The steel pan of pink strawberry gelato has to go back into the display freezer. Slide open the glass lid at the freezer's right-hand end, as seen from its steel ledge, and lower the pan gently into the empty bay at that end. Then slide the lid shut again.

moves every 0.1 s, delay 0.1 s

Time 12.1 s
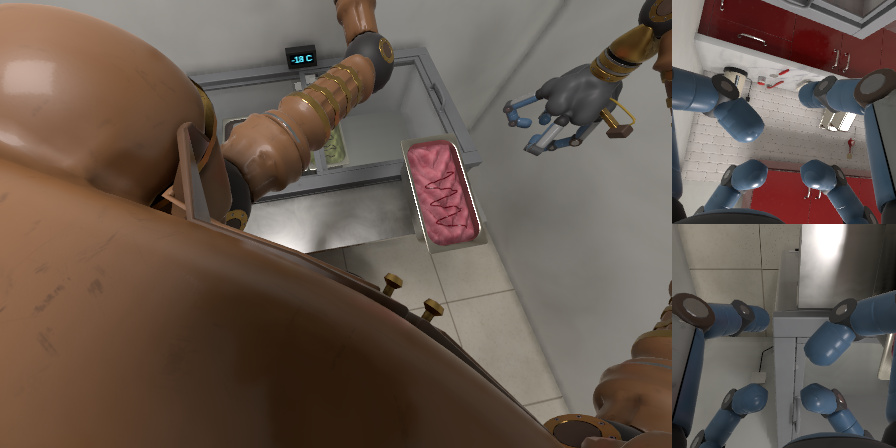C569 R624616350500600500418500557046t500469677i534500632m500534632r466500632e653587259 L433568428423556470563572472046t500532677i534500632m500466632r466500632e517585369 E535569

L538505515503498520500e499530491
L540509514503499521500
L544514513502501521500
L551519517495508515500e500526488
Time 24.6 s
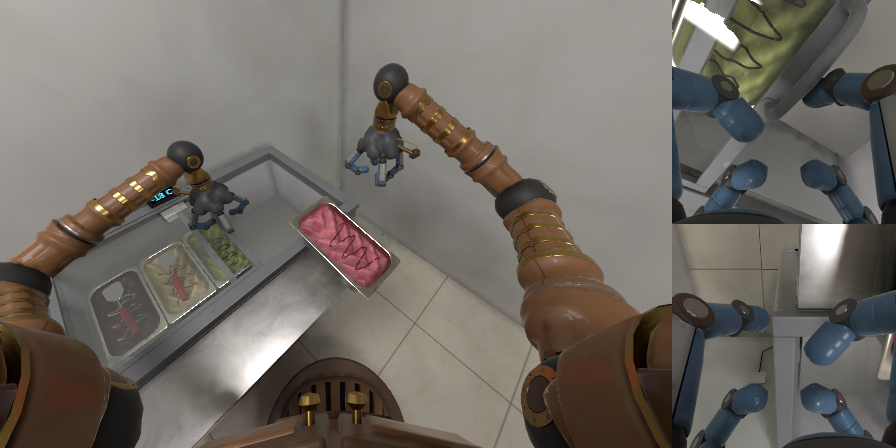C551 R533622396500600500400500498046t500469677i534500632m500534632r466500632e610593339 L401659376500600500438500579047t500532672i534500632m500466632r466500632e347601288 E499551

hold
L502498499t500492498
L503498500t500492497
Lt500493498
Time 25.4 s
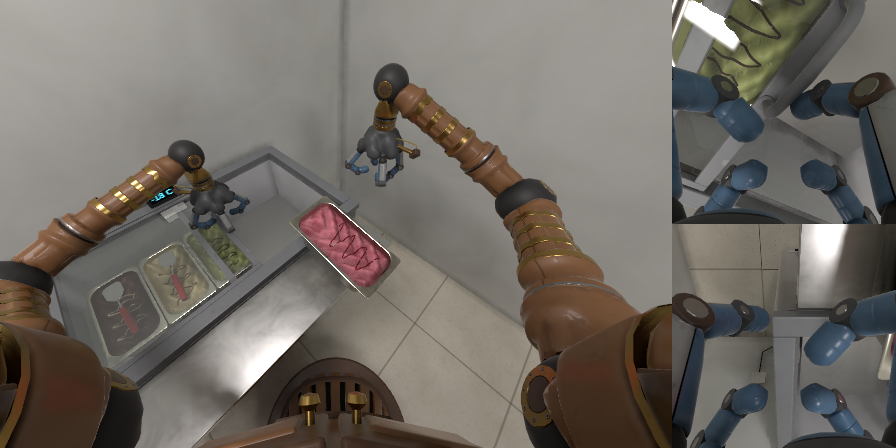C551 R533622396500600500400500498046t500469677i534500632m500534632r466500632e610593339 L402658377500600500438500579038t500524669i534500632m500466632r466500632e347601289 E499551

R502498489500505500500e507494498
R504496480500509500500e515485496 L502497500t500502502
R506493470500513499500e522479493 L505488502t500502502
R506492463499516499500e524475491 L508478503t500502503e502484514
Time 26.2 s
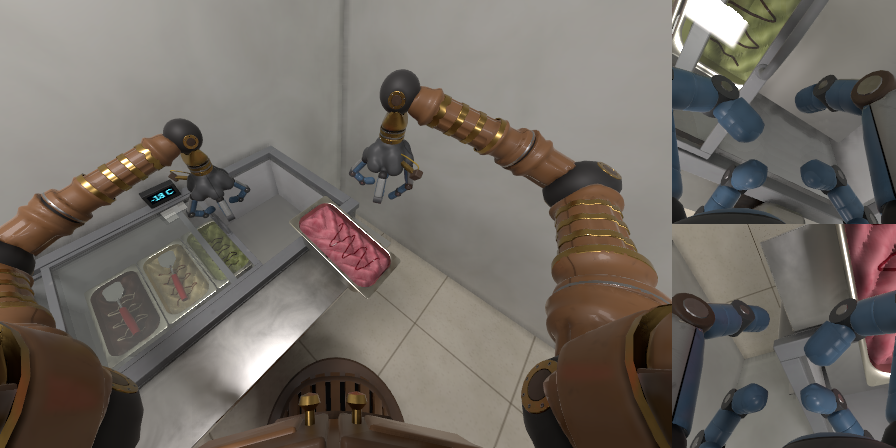C551 R537618369503600499409503541046t500469677i535500632m500534632r466500632e627573332 L410638377499600501438498578041t500526671i534500632m500466632r466500632e346584295 E499551

R508496462498518500500e520459485 L536462490502500502500e508468520
R507498463498519500500e517460485 L541466490502500501500t500501501e511464522
R507499462499519499500e514475487 L545472490501500501500e514461526
R506499460499518499500e511490489 L546477490501500502500t500502502e519472529
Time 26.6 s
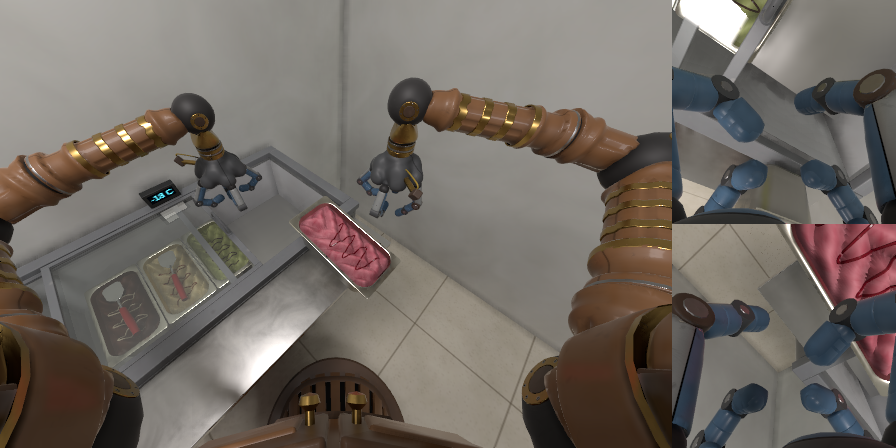C551 R539617353504600498424505565046t500469677i535500632m500534632r466500632e635557326 L428625374495600504438494578042t500527672i534500632m500466632r466500632e349567304 E499551

R505500458499518500500e510495490 L548483491502500502500e524484528
R504502458499518499500e509496491 L549488492t500499498e525490531
R504504461499518499500e507497493 L552492493501501501500e532492533
R504508464499517499500e506499494 L554495494502501502500e538493535
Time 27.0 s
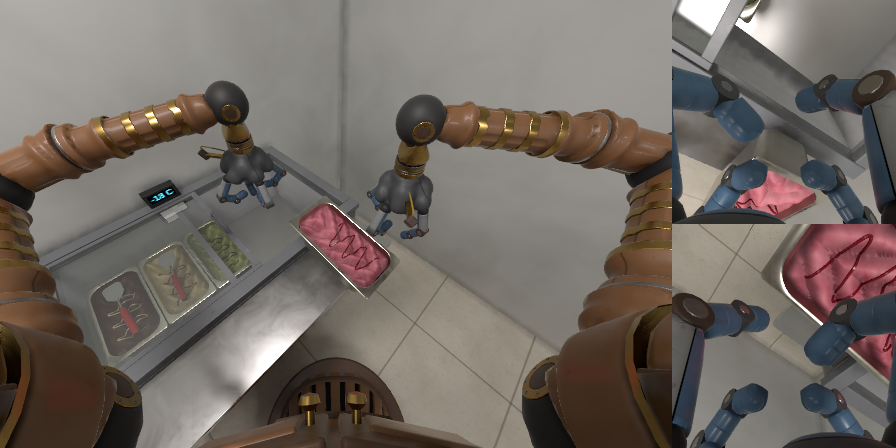C551 R541619337505600497442505581046t500469677i535500632m500534632r466500632e639554321 L447620371493600507438490578041t500527671i534500632m500466632r466500632e361561317 E499551

R504513467499516499500 L554496493502500502500e540493535
R504518469499516498500 L553496492502500501500t500500501e540496532
R503522471499515498500 L551497491502500501500t500501502e540495529
R502524475499514499500 L547498491502500501500t500502502e540495526
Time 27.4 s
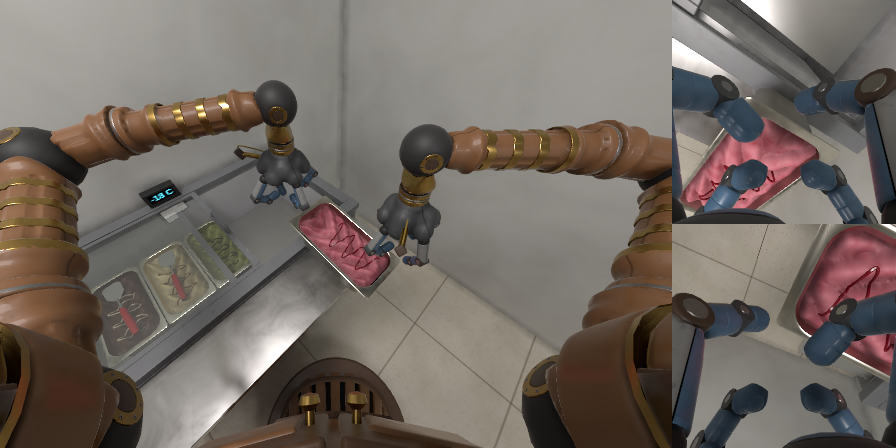C551 R542628323507600495466507594046t500469677i535500632m500534632r466500632e641555320 L473619368489599510439485578042t500527672i534500632m500466632r466500632e378557331 E499551

R502523481499511499500 L538498492e534497520
R501518486499508499500 L526498495501501500500t500499498
R500509492 L511499497t500498498
R499502497500501500500 L502499498
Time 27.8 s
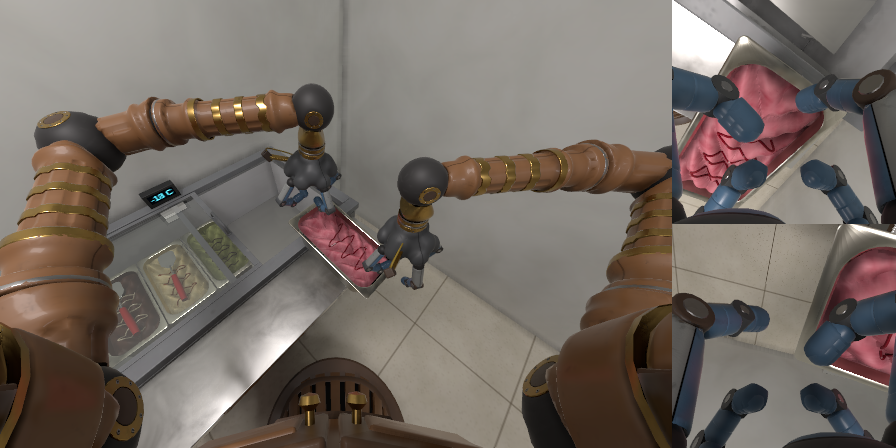C551 R543635318507600493476508597046t500469677i535500632m500534632r466500632e641559319 L482619366488599511439484578041t500526671i534500632m500466632r466500632e388556338 E499551

hold
Lt500501501
Lt500501502
Lt500502502
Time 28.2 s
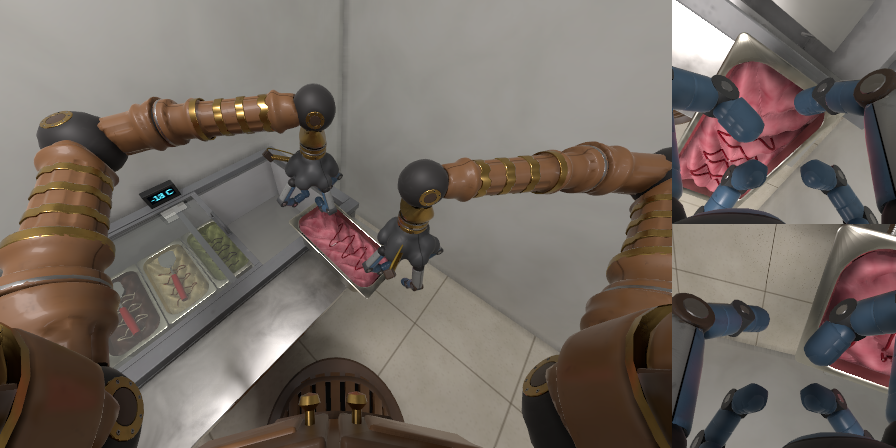C551 R543635318507599493476508597046t500469677i535500632m500534632r466500632e641559319 L482618366489599511439484578041t500527672i534500632m500466632r466500632e388556338 E499551

L498500499
R498500499 L497500499t500499498
Lt500498498
R499499499
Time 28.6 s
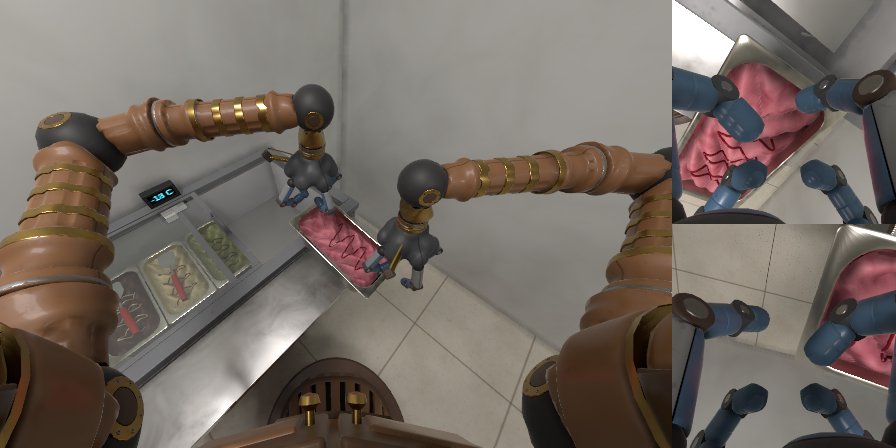C551 R543635318507599493476508597046t500469677i535500632m500534632r466500632e641559320 L482619366489599511439484578041t500526671i534500632m500466632r466500632e388556337 E499551

hold
Lt500501501
R498505502502500501500 L498505500500499501500t500502502
R496514508504499504500 L495514503t500502502
R495520511505499505500 L493521505501499501500
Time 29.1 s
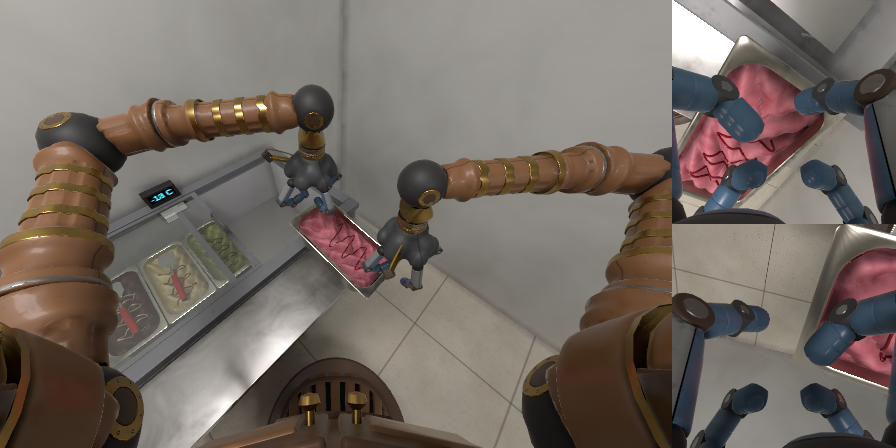C551 R542637319506600495476506597046t500469677i535500632m500534632r466500632e642562319 L481620367488599511439484578042t500527672i534500632m500466632r466500632e388558338 E499551

R493522512505499506500 L492524506t500499498
R493523509505499505500 L493525504501499500500t500498498
R495523504505500504500 L495525502
R494518504504500504500 L501521498e503510502
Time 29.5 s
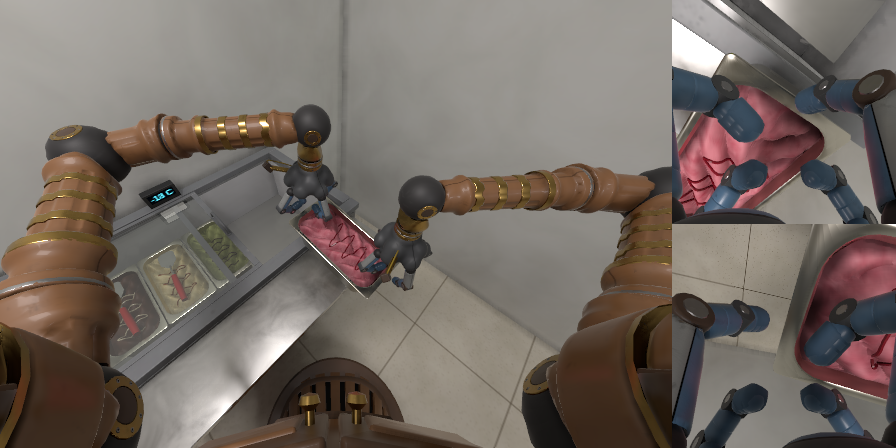C551 R539647324498600502474498597046t500469677i535500632m500534632r466500632e644572316 L478632369487598511438483577041t500526671i534500632m500466632r466500632e386564337 E499551

R491510507504500504500 L507514493t500501501e507505504
R490502510504500504500 L510508490
R489498509503500503500 L511505488t500496499
R489495509503500503500 L512502487500500500500t500489495
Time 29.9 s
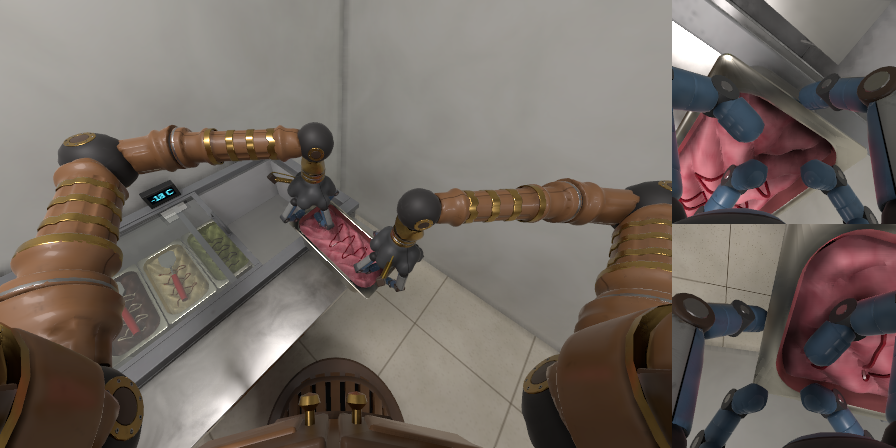C551 R535651328493599507475491596049t500466678i535500632m500534632r466500632e644576316 L481638367487598512438483576049t500534676i534500632m500466632r466500632e389566338 E499551

R488494510503500503500t500505496 L513501486t500487495
R487493511503500503500t500510496e496499506 L514500485t500484494
R486492512503501503500t500518494e495498507 L516499483t500481493
R488492510502502503500t500520495 L514497485t500481494
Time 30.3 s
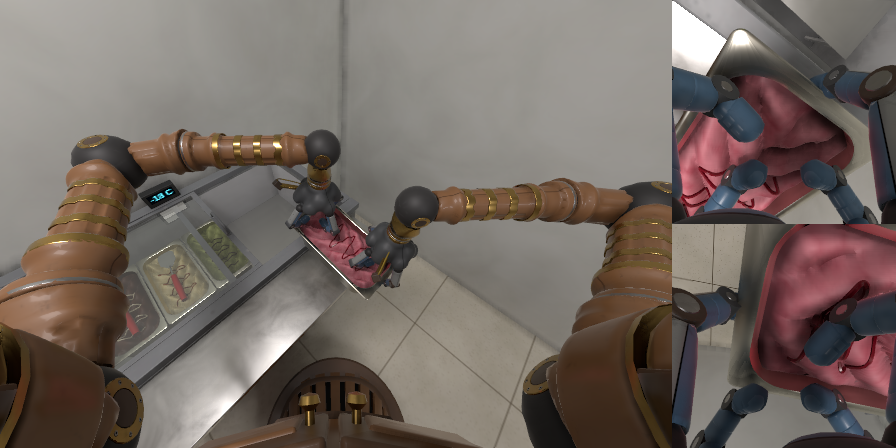C551 R532650331489599511473486595065t500449682i535500632m500534632r466500632e643576316 L485640363487599511437483576060t500545680i534500632m500466632r466500632e391568339 E499551

R490493508 L511496488t500480494
Lt500478494
hold
hold
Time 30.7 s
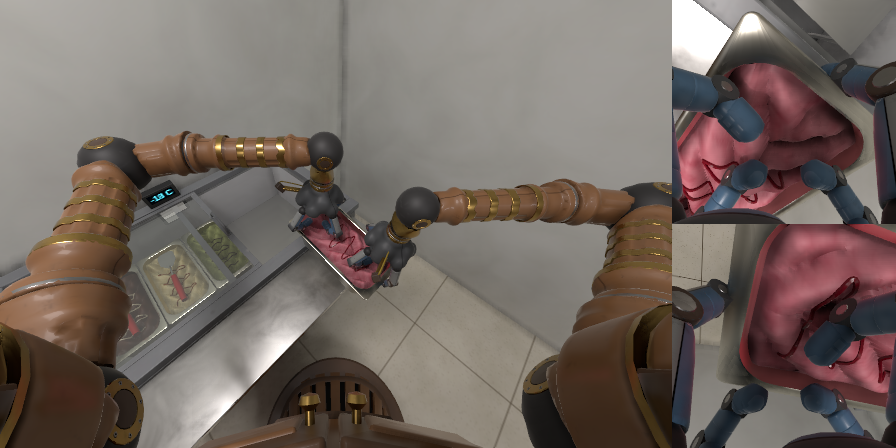C551 R531650332487598512471484595069t500445684i535500632m500534632r466500632e643577316 L486640363488599510436484576069t500554684i534500632m500466632r466500632e391569339 E499551

R493491507 L507493491501502501500
R493484507498505499500 L507488491t500471491
R492474508497505497500t500530491 L506483493500502499500
R490465509494505496500 L504479495498502497500
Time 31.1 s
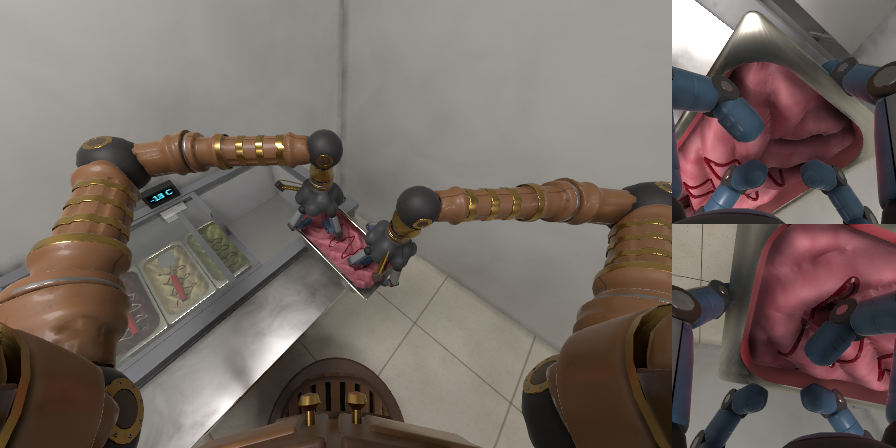C551 R531647332488599512471485595071t500444684i535500632m500534632r466500632e642574317 L486638362489599509436486576071t500556684i534500632m500466632r466500632e390568338 E499551

R487464513493505495500 L500479499497502496500
R483467518492505494500 L495481504497503495500
R477474525493505495500e463478532 L489485511498502497500e488495495
R470481531495504496500e461482532 L483490517499502499500e489494495
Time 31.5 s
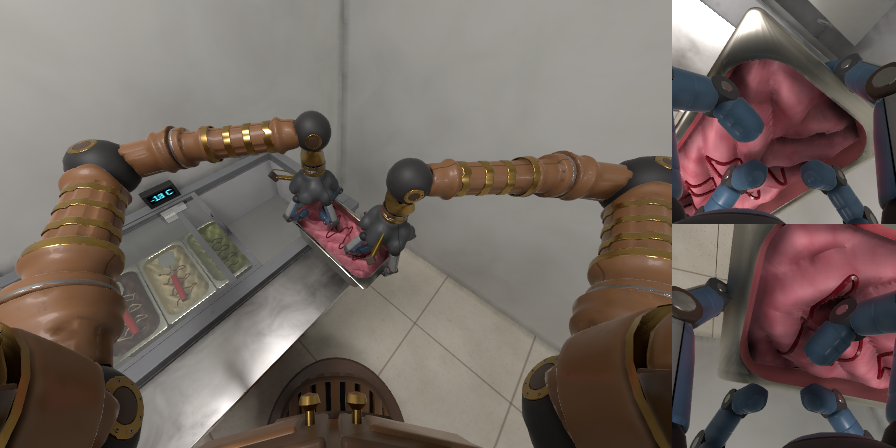C551 R528636336495600506472493596069t500446683i535500632m500534632r466500632e633564327 L482632367497600502436497577070t500555684i534500632m500466632r466500632e384569335 E499551

R466485535496504497500e459490531 L479492521500502499500e490496494
R463487537496504498500e457493529 L476492523e491496493
R461488539e456495528 L475492525e491495496
R459489540497505499500e454496526 L475492526502502501500e494496495
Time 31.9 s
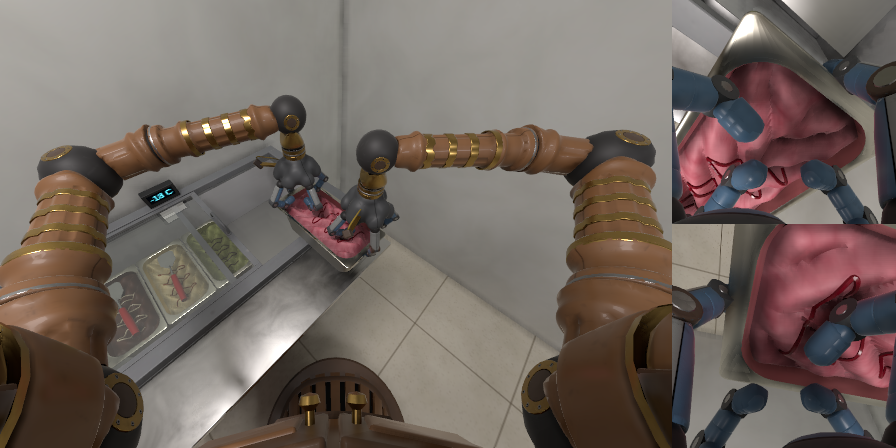C552 R516632349499600503471497596068t500446683i535500632m500534632r466500632e618561337 L470631379500600498436502577070t500556684i534500632m500466632r466500632e377569330 E499551

R459491539e453496524 L475492527e497495497
R459492538 L475492528503502501500e500494500
R461491539 L477491528e501492501
R462492539 L477492527
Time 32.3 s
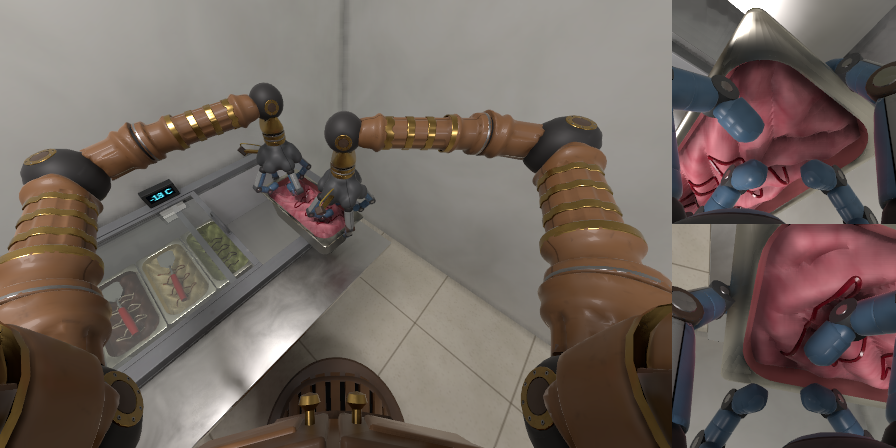C552 R501633364500600502472499596067t500448683i535500632m500534632r466500632e602561345 L455632394502600497437504577070t500556684i534500632m500466632r466500632e375569328 E499551

R462491539 L478493527
R461488539 L479492529
R460489537 L479493527e509492507
R460490538 L477493526
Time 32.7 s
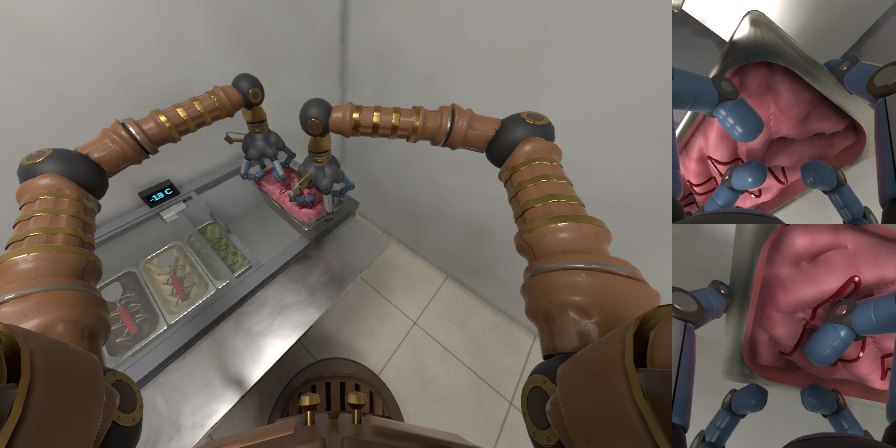C552 R487632378500600501472499596067t500448683i535500632m500534632r466500632e585561350 L441631410502600497437504577071t500556684i534500632m500466632r466500632e376568329 E499551

R460489538e443496509 L476491527
R459488539e442496506 L477490527
R460489539e439499504 L478491527
R463493539e438501501 L479493525
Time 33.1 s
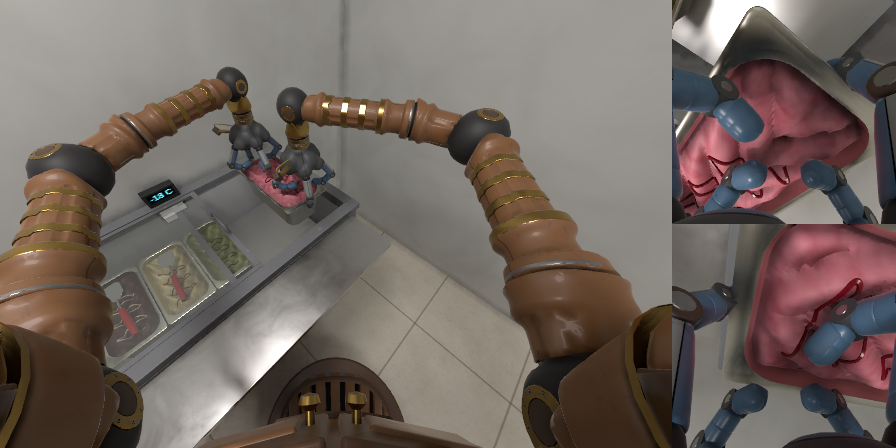C552 R470632395500600501472499596068t500446683i535500632m500534632r466500632e566561352 L424632426502600496437504577071t500557684i534500632m500466632r466500632e381567331 E499551

R467497535 L482496522
R471501529 L488501518
R477503522 L495504512
R483502516 L501504507
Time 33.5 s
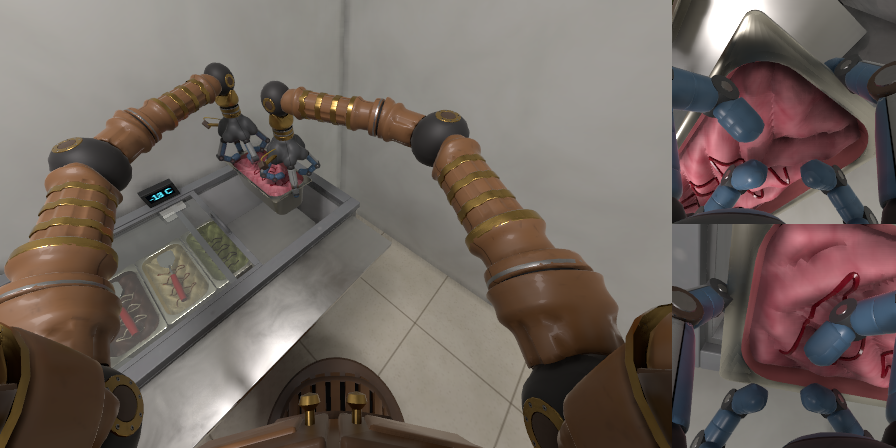C552 R459637407500600501472499596068t500446683i535500632m500534632r466500632e550564351 L413636436502600496436504577072t500558684i534500632m500466632r466500632e388568335 E499551

R488498510 L506500502
hold
hold
R495488504498504500500 L513490494
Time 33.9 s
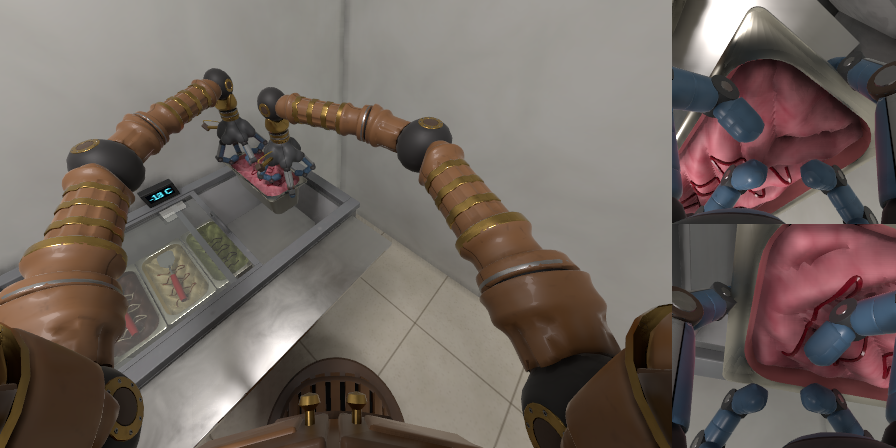C552 R458639408500600502472498596068t500447683i535500632m500534632r466500632e548565351 L411638438501600497436503577073t500558684i534500632m500466632r466500632e389569336 E499551

hold
hold
R494490504 L512493495
R495498504 L513501495
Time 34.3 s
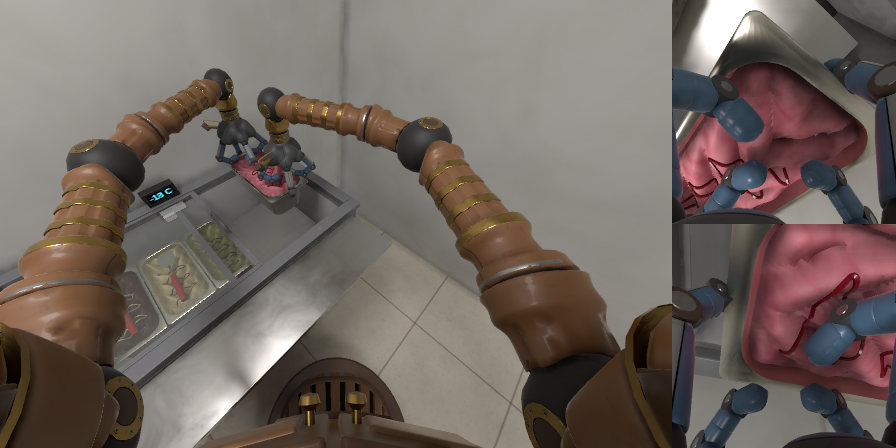C552 R458639409500600502472498596069t500446683i535500632m500534632r466500632e547565351 L411638438501600497436503577071t500556684i534500632m500466632r466500632e389569336 E499551

R496509503 L514511495e505507503
R496520504 L514522496e506512502
R496526504 L513529496e506517502
R495531504 L513535495
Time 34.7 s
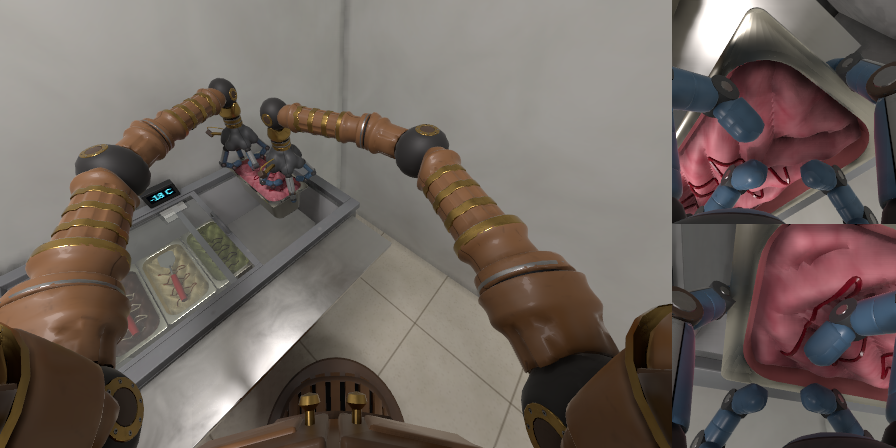C552 R458652409500600502472498596068t500447684i535500632m500534632r466500632e547572351 L411651439501600497436503577071t500557684i534500632m500466632r466500632e391575337 E499551

R495532504e473521494 L515535495
R494532504e470519493 L515535495
R494531505e467520492 L514534494
R493531505 L512533494
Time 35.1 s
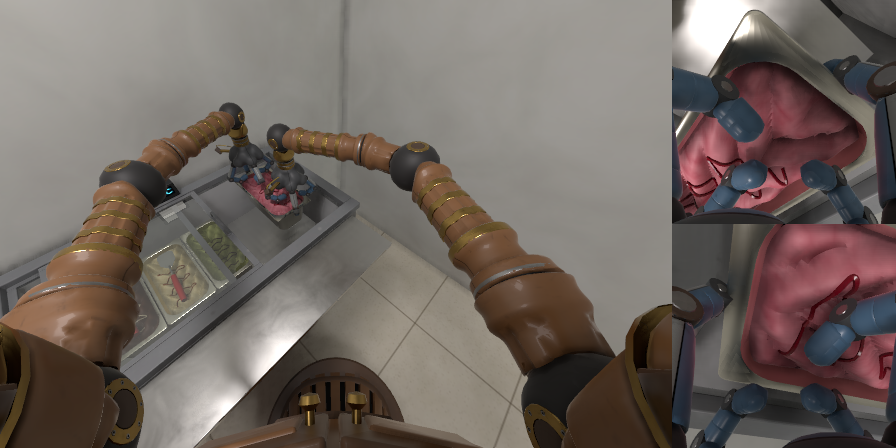C552 R458671409500600502472498596069t500446683i535500632m500534632r466500632e544582349 L412670439501600497437503577071t500556683i534500632m500466632r466500632e395585337 E499551

R494531505 L511532495
R494526504 L511529495
R495520504 L513523495
R495510504 L513514495
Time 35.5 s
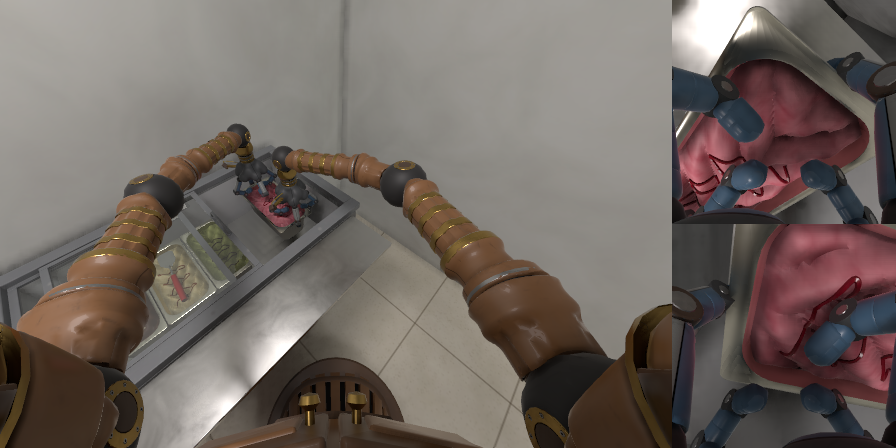C552 R458686409500600502472499596068t500446684i535500632m500534632r466500632e541592347 L412685439502600497437503577072t500557684i534500632m500466632r466500632e400593337 E499551

R495502505 L514507495
R495496505 L514502496
R494495505 L514501496
R495495505 L513500496
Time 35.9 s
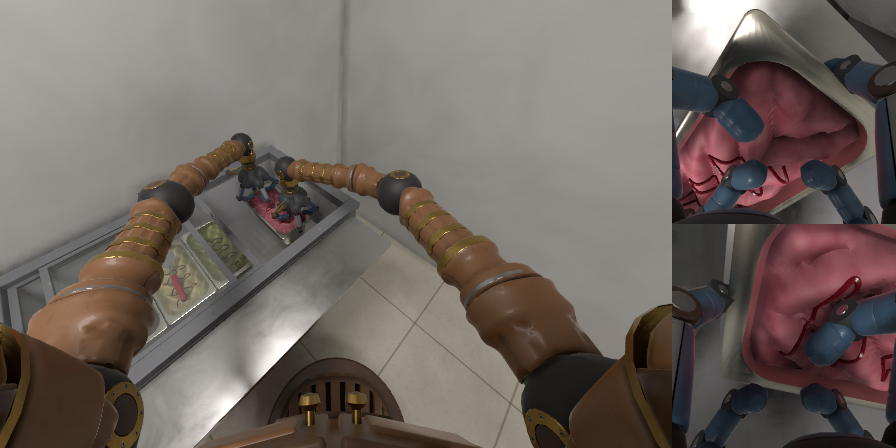C552 R458693409500600502472498596068t500447683i535500632m500534632r466500632e540595346 L412691439501600497437503577070t500556683i534500632m500466632r466500632e403596338 E499551

R495495504e471498493 L510500496
R498492501 L506498499
R501491499 L502497501
R503491497 L500495505t500474493
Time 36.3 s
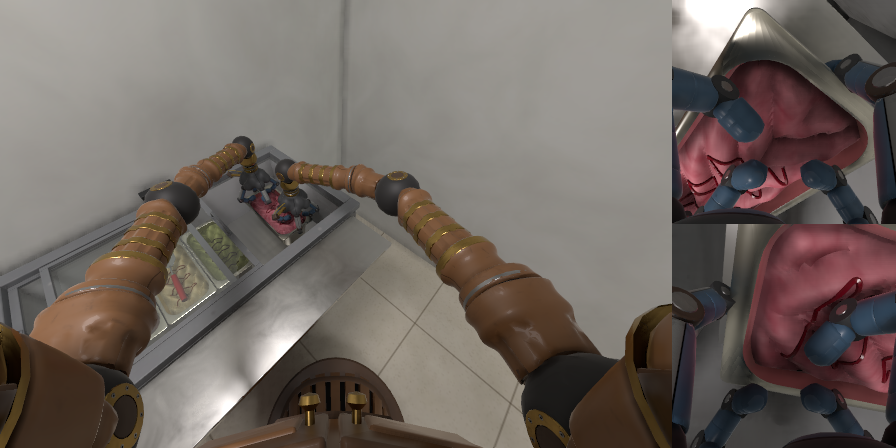C552 R459695408500600502473498596062t500452682i535500632m500534632r466500632e541595346 L412694440502600498437503578066t500551683i534500632m500466632r466500632e407597340 E499551

R504491496 L498493506t500478494
R503492497 L501491504
Rt500515495 Lt500485495
Lt500485495
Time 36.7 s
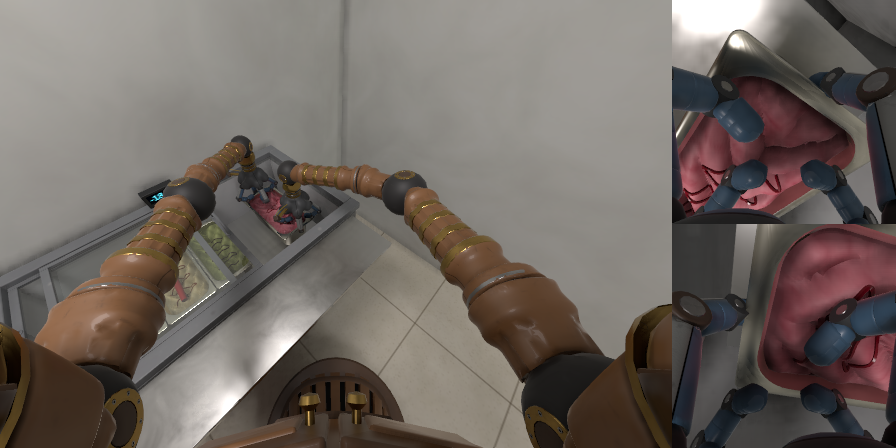C552 R460695406500600502474498597050t500465679i535500632m500534632r466500632e543595347 L409694443501600498437502578056t500541682i534500632m500466632r466500632e414596342 E499551

hold
Rt500513495 Lt500502498
Rt500515494 Lt500514501
R499492501 Lt500521503
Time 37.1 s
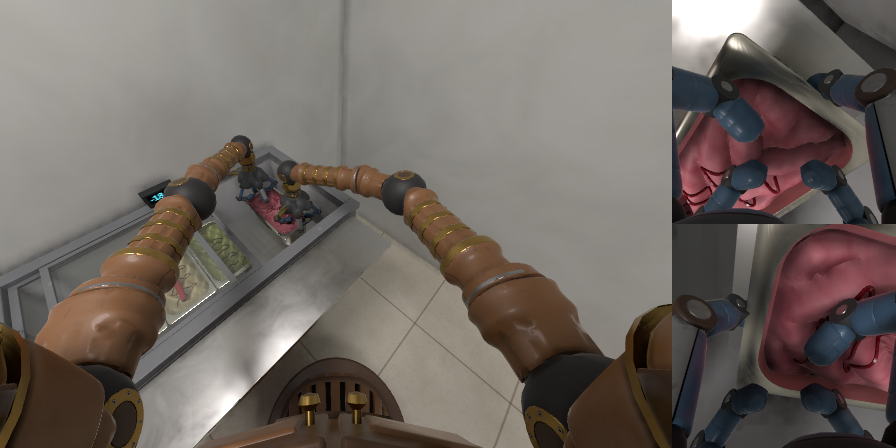C552 R460695406500600501474499597049t500466680i535500632m500534632r466500632e543595347 L409694443501600498438502578058t500543682i534500632m500466632r466500632e414596342 E499551

Lt500521502
Lt500521500
L501498496t500521499
R499494500 Lt500521498
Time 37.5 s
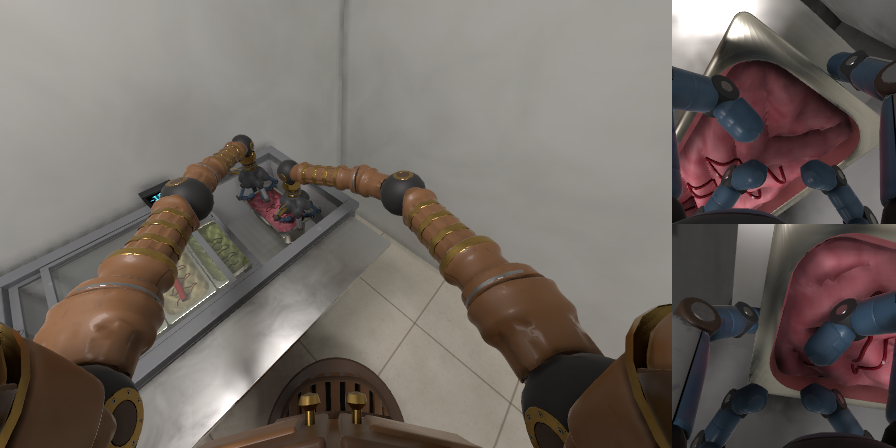C551 R460694407500600501475499597042t500473677i535500632m500534632r466500632e542595347 L410693444500600500438500578089t500575684i534500632m500466632r466500632e412596342 E499551

Lt500521497
Lt500517497
Lt500512498
Lt500508499
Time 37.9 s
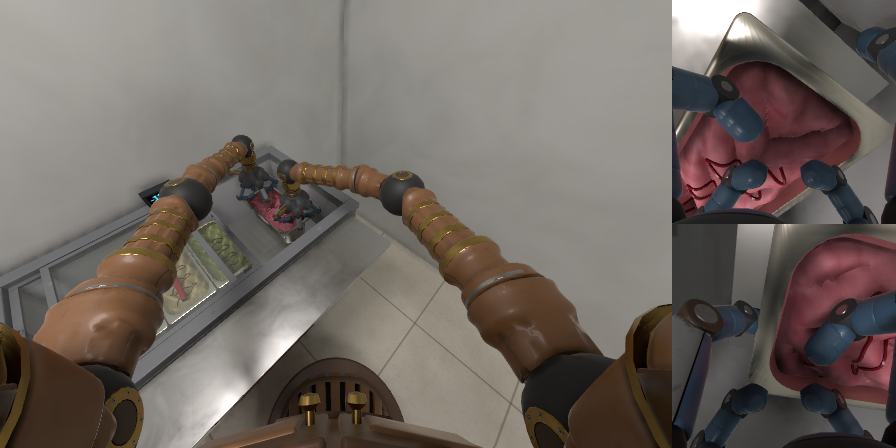C551 R460694407500600501475499597042t500473677i535500632m500534632r466500632e542595347 L409693444500600500438500578112t500597681i534500632m500466632r466500632e411596342 E499551

R499494500 Lt500506499
Lt500506499
L501497496t500506499
Lt500505499
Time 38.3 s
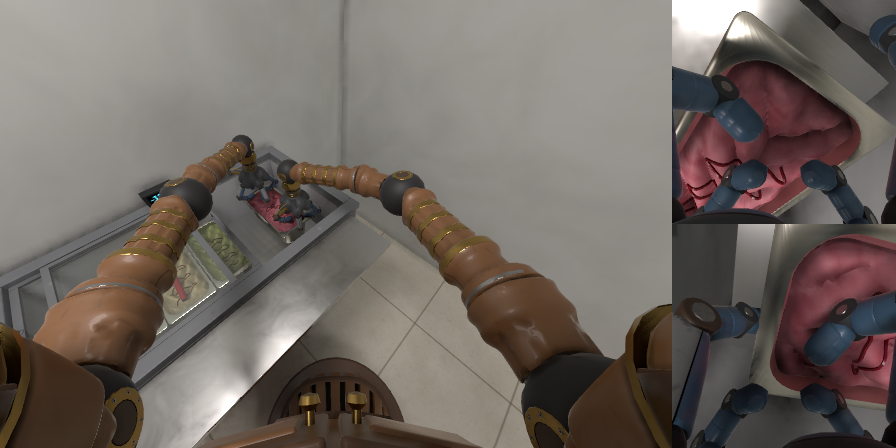C551 R460694407500600501475499597042t500473677i535500632m500534632r466500632e542595347 L410693444500600500438500578120t500605679i534500632m500466632r466500632e412596342 E499551

Rt500490500 Lt500505499
Rt500487502 Lt500505499
Rt500480505 Lt500505499
Rt500480503 Lt500505499
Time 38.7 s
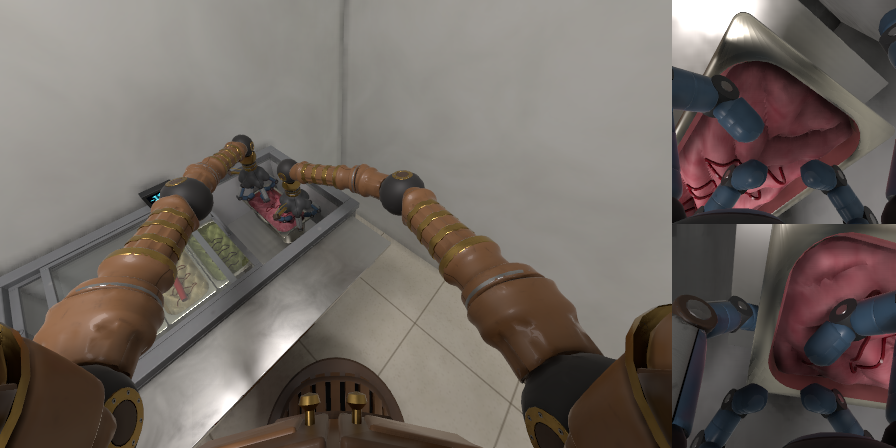C551 R459693407500600501475500597055t500460680i535500632m500534632r466500632e541594347 L410693444500600500438500578127t500612678i534500632m500466632r466500632e412596342 E499551

Rt500480503 Lt500505498
Rt500479502 Lt500506498
R501499498t500478501 Lt500505498
Rt500479499
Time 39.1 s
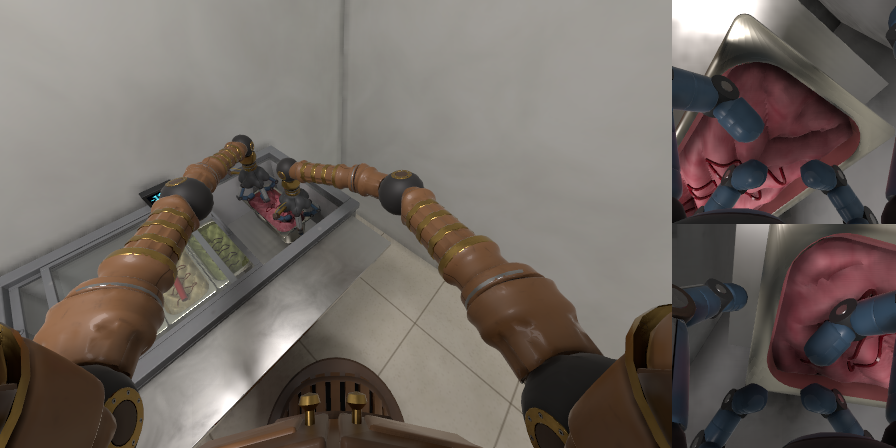C551 R459693407500600500475500597078t500437683i535500632m500534632r466500632e541594347 L410693444500600500438500578133t500618676i534500632m500466632r466500632e412596342 E499551

Rt500479498
R501498499t500484498
Rt500489499
Rt500493500
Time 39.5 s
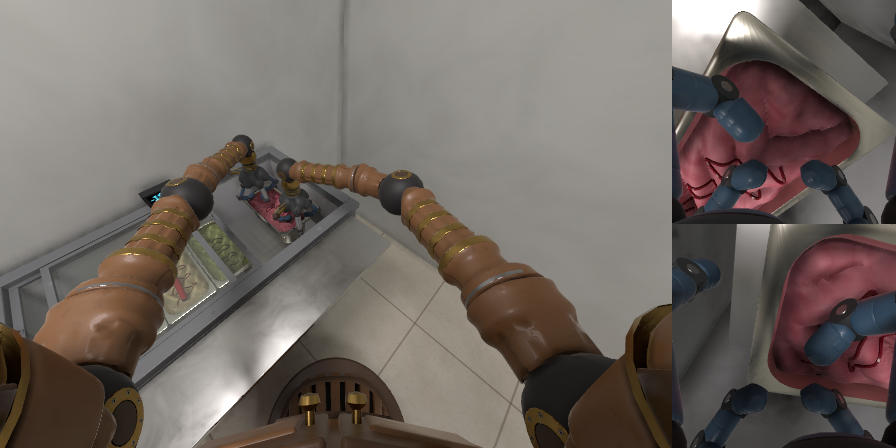C551 R459693407500600500475500597103t500412681i535500632m500534632r466500632e541594347 L410693444500600500438500578134t500620675i534500632m500466632r466500632e412596342 E499551

Rt500495500
Rt500495500
Rt500495500
R502498498t500495500
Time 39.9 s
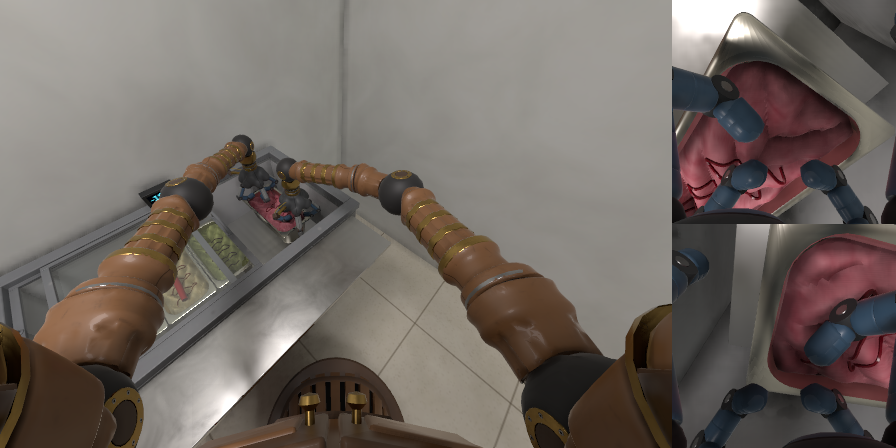C551 R459693407500600500475500597111t500404681i535500632m500534632r466500632e541594347 L410693444500600500438500578134t500620675i534500632m500466632r466500632e412596342 E499551

R503498498t500495500
Rt500495499
Rt500494499
Rt500495499
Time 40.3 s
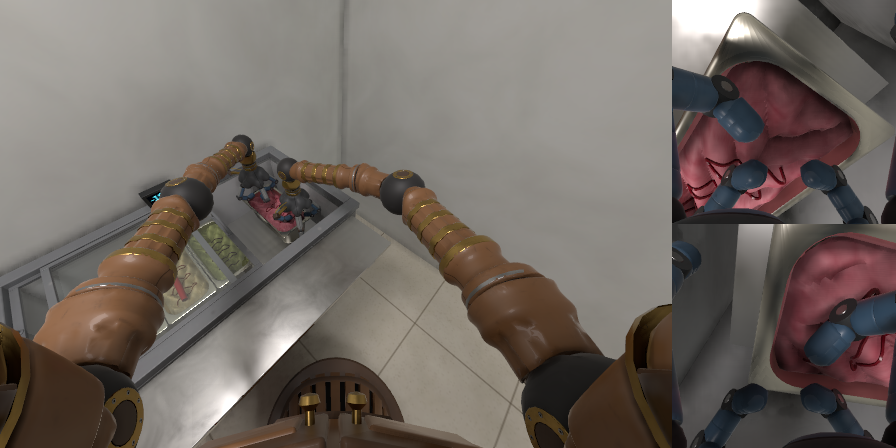C551 R460693407500600500475500597120t500395680i535500632m500534632r466500632e542594347 L410693444500600500438500578134t500620675i534500632m500466632r466500632e412596342 E499551

R500496499t500496500 L501495496
R501486499t500496499 L502486496
R502473500t500495499 L502474495
R502461500t500494498e503481505 L502463494e481483499
R501454499t500495499e502476505 L502456493e481478499
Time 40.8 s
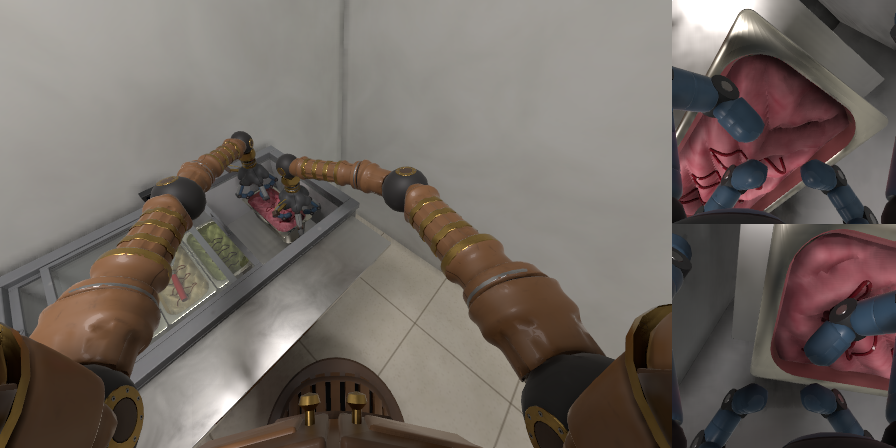C551 R460683407500600500475500597126t500389679i535500632m500534632r466500632e545589349 L410683443499600500438500578134t500620675i534500632m500466632r466500632e403591340 E499551

R501449500t500495499e501475505 L500450490e479479497
R500446499t500496499e500475504 L500448487e479478496
R500445498e500475503 L500448486e481477495
R503446496e503475503 L500450484e482478493
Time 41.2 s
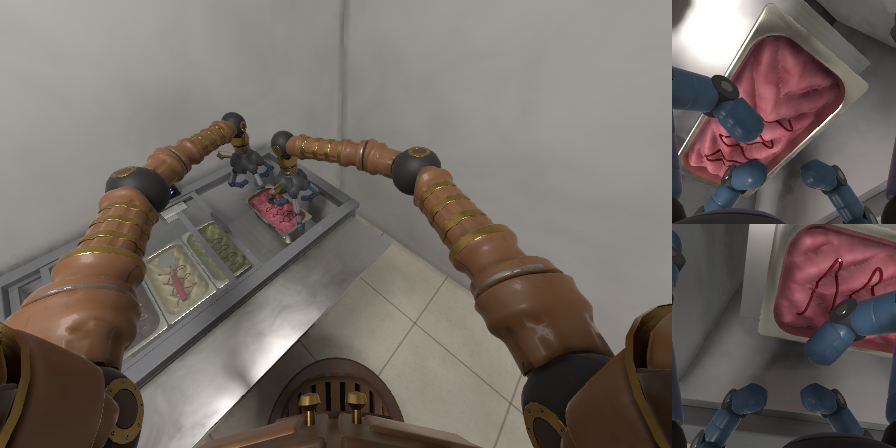C551 R460660408500600501475499597131t500384678i535500632m500534632r466500632e548576352 L410662439499600501438499578134t500620675i534500632m500466632r466500632e389581336 E499551

R513450491e515476503 L499453476e477481490
R524456486e527479503 L499458468e471484483
R535467479e539485502 L499469459e467490478
R541478472e547491499 L500481452e466497474
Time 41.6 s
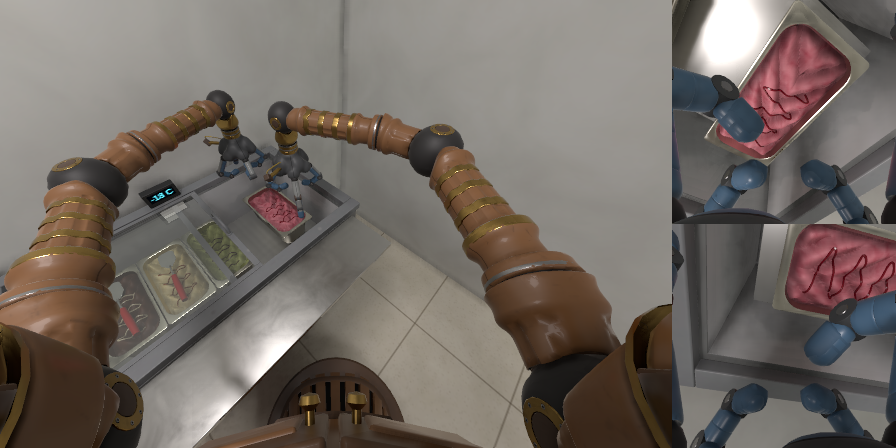C551 R469641402500600501475499597131t500384677i535500632m500534632r466500632e563566353 L409645426499600501438498578134t500620675i534500632m500466632r466500632e373573326 E499551

R545485469e550494497 L500492449e468503473
R546487468e550495494 L501499448e470506471
R545487469e547496492 L501501448e474506473
R543486468e544495490 L501499448e475505471
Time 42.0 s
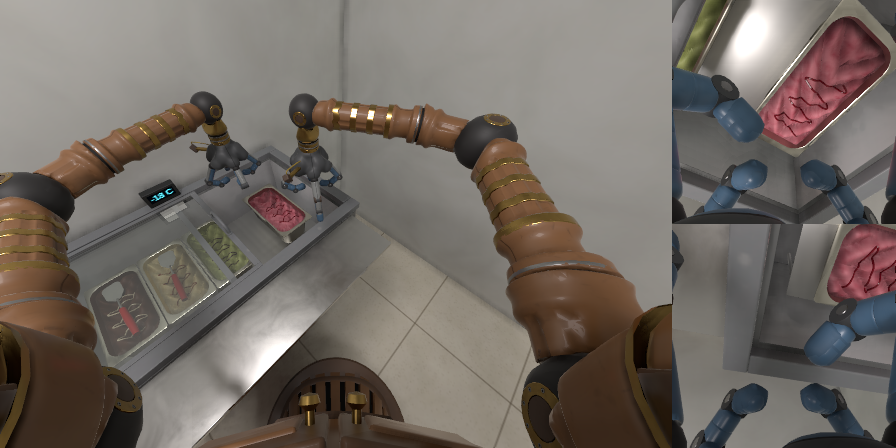C551 R486635390500600502475498597131t500384677i535500632m500534632r466500632e586562350 L409643407499600502438498578134t500620675i534500632m500466632r466500632e357574312 E499551

R543488468e543495488 L500499448e476505470
R544489468e544497485 L498499447e479505471
R546489469e544497483 L497498447e480505470
R547489470e543496480 L496498447e481504468
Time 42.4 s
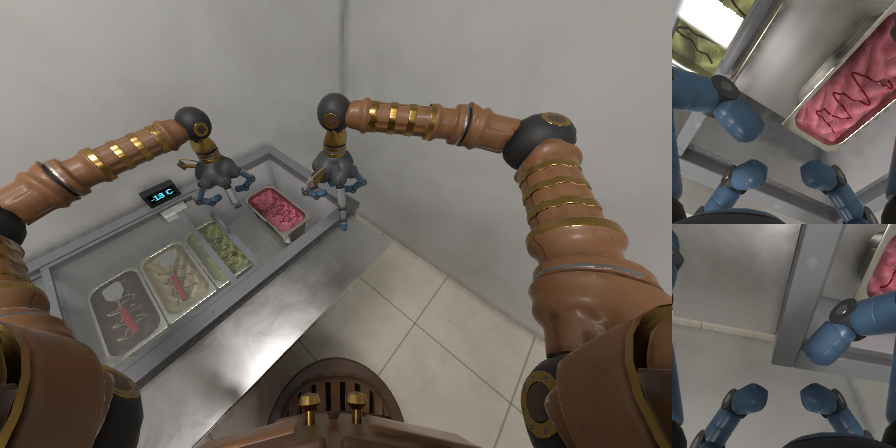C551 R507629375500600502475498597131t500384677i535500632m500534632r466500632e607560344 L408643381499600501438498578134t500620675i534500632m500466632r466500632e345575296 E499551

R546490472e542496478 L496499447e483504468
R543489474e538496478 L497501449e484503468
R534491480e528498482 L498509456
R523495486e517499488 L499517465
